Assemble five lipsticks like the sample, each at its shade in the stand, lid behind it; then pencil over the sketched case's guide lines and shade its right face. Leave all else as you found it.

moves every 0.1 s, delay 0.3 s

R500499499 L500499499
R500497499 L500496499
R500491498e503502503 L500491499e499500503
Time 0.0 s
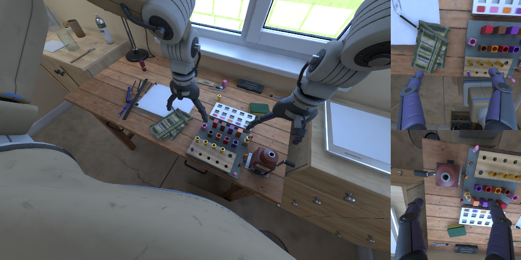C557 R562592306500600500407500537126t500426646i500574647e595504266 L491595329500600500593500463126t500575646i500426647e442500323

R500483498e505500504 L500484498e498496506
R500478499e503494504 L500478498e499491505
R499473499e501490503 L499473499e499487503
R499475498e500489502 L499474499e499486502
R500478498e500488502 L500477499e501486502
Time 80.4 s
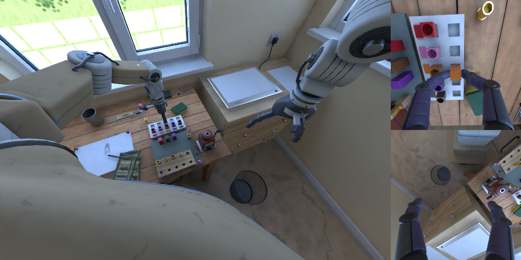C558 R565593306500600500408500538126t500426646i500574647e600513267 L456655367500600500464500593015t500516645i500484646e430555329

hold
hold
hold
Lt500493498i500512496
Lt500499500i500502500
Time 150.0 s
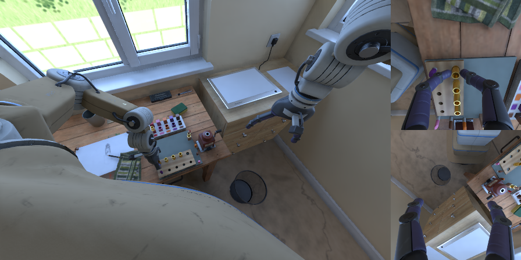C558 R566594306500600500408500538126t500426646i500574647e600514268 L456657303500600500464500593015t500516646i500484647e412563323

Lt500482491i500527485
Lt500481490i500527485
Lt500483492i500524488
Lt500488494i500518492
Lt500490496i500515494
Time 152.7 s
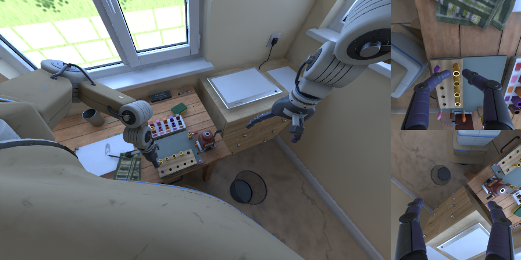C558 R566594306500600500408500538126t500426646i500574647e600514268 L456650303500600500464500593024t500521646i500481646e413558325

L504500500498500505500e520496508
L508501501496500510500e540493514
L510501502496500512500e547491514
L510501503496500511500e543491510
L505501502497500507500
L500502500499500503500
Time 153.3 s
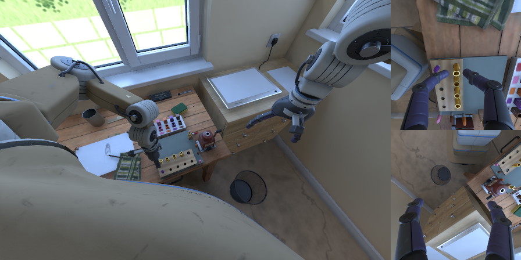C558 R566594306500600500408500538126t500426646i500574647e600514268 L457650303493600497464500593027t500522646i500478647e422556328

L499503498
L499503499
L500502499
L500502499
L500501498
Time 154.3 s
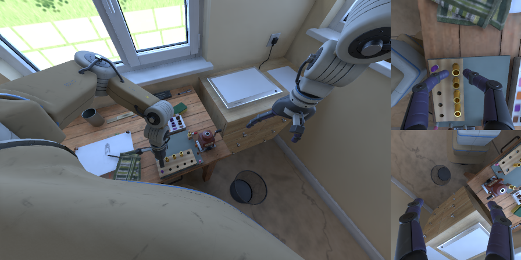C558 R565593306500600500408500538126t500426646i500574647e600514267 L459653304483598493464500593027t500522646i500478647e432555330

L500503499500500501500
L500503499499500501500
L500503499
L500502499500500501500
L500501498
L500500498500500501500
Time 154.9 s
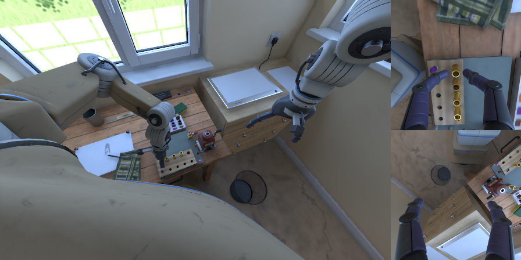C558 R566593306500600500408500538126t500426646i500574647e600514267 L459655304481598492464500593027t500522646i500478647e433557329

hold
hold
hold
hold
hold
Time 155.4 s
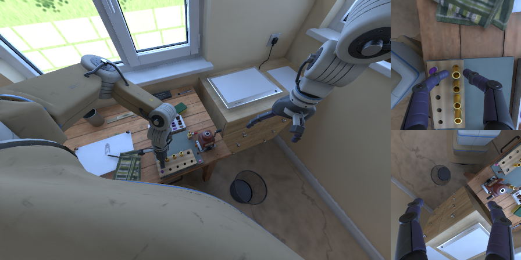C558 R566593306500600500408500538126t500426646i500574647e600514267 L459656304480598492464500593027t500522646i500478647e435558329

L499499500
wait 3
Lt500494500i500505500
hold
Lt500494500i500505500
Lt500494500i500505500
Lt500495500i500505500
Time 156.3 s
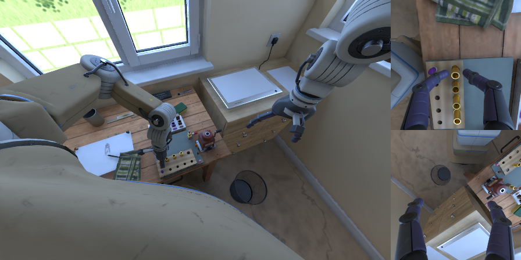C558 R566593306500600500408500538126t500426646i500574647e600514267 L458656304480598492464500593025t500521646i500479647e434558329

Lt500497500i500502500
Lt500496498i500508497
Lt500491495i500515493
Lt500487494i500520491
hold
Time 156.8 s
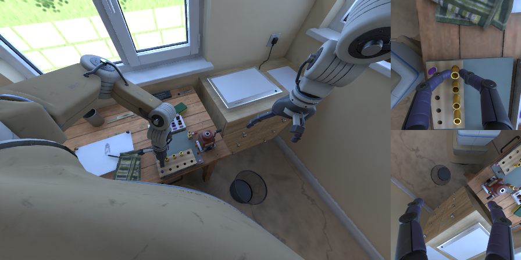C558 R566593306500600500408500538126t500426646i500574647e600514267 L458656304480598492464500593013t500514647i500484647e434558329

L501498499t500489496i500516494
Lt500494498i500510497
Lt500496498i500506498
Lt500499499i500502499
Lt500501500i500500499
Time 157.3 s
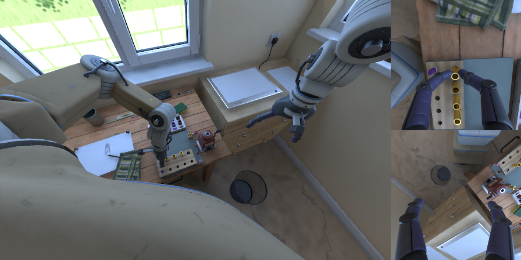C558 R566593306500600500408500538126t500426646i500574647e600514268 L458656304479598492464500593010t500512646i500486646e434558329

Lt500502500i500498500
Lt500503500i500497500
hold
Lt500503500
hold
Lt500502500
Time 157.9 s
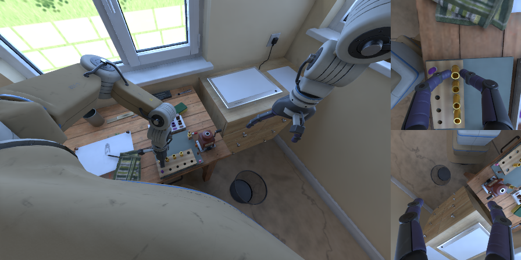C558 R566593306500600500408500538126t500426646i500574647e600514267 L459656304480598492464500593016t500516646i500483646e434558329

hold
L501499499t500501500
hold
L501499499
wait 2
Lt500495500i500505500
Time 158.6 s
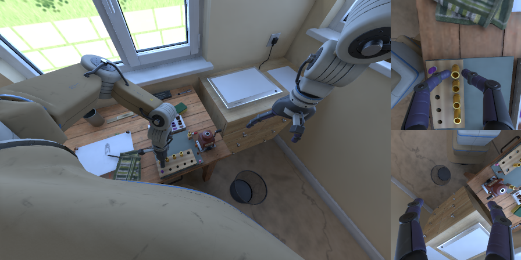C558 R566593306500600500408500538126t500426646i500574647e600514267 L459656304480598492464500593021t500519646i500481647e435558329

hold
Lt500495500i500505500
Lt500495500i500505500
Lt500495498i500508497
Lt500490495i500515493
Lt500487494i500521490
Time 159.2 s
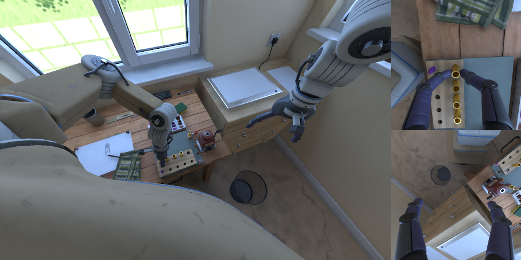C558 R566593306500600500408500538126t500426646i500574647e600514267 L459656304480598492464500593014t500515646i500485647e435558329

Lt500487494i500519491
Lt500487494i500520491
Lt500491497i500513495
Lt500494498i500509497
Lt500501501i500500501
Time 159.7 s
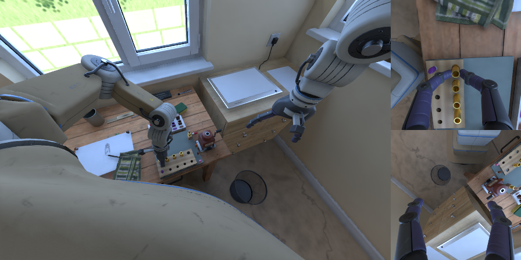C558 R566593306500600500408500538126t500426646i500574647e600514267 L459656304480598492464500593010t500513646i500487646e435558329

Lt500500502i500493503
hold
Lt500498501
Lt500497501
Lt500498499i500504499
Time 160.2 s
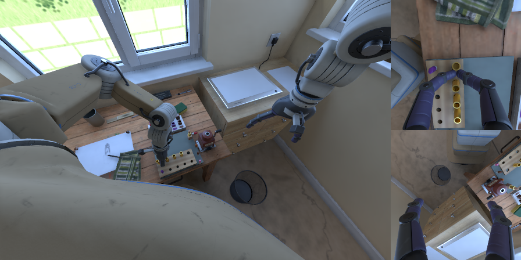C558 R565593306500600500408500538126t500426646i500574647e600514267 L459656304480598492464500593000t500508645i500492645e435558329

Lt500497498i500508497
Lt500497498i500509497
Lt500496499
Lt500498499i500505498
Lt500505500i500498500
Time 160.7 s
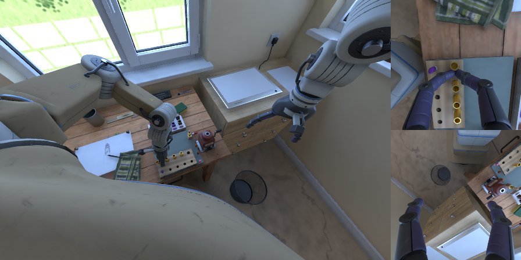C558 R565593306500600500408500538126t500426646i500574647e600514267 L459656304480598492464500593000t500506645i500491645e435558329

Lt500513501i500491501
Lt500514501i500488501
hold
Li500494501
hold
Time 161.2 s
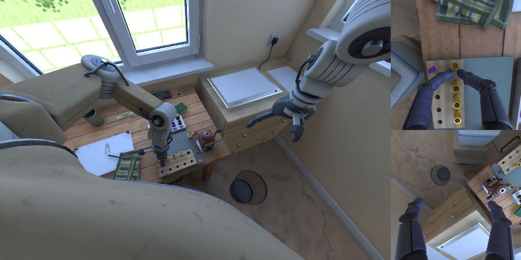C558 R565593306500600500408500538126t500426646i500574647e600514267 L459656304480598492464500593009t500513645i500488645e435558329

hold
L500495499501500497500t500501500i500499500
L499490499503500492500
L497488498504500490500
L496491497504500491500
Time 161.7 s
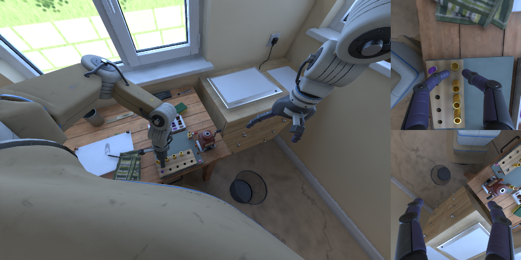C558 R566593306500600500408500538126t500426646i500574647e600514267 L459656304480598492464500593024t500520646i500480647e435558329

L495494497504501492500
L495494496503500492500
L497495497502500494500
L499497498
hold
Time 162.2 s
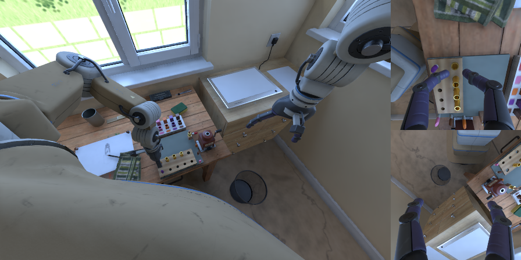C558 R566593306500600500408500538126t500426646i500574647e600514268 L458652304495600498464500593025t500521646i500479646e422555328

hold
hold
L497500497503500493500
L494501495505500486500i500501500
L492501494506500484500
